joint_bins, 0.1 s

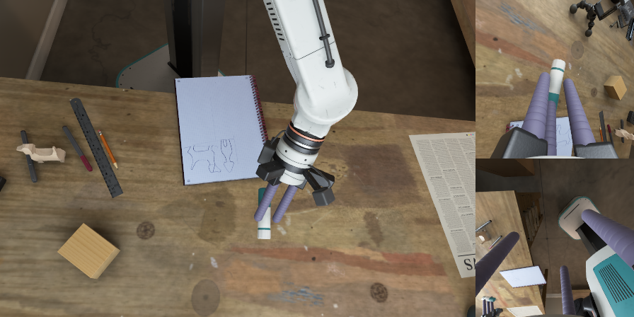R joints 136 20 79 103 100 106 -136, 433 41 1178, 0 0 -100, 0 -100 0, 116. L joints 155 26 -72 101 86 -50 -29, 376 805 1016, 54 25 -81, 84 -21 50, 28. Torso joints 705. Camera 569 823 1591, -36 -21 -91, -72 68 13

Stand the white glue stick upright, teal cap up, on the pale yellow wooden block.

128 128 128 128 128 128 128 255 128 128 128 128 128 128 128 0 128
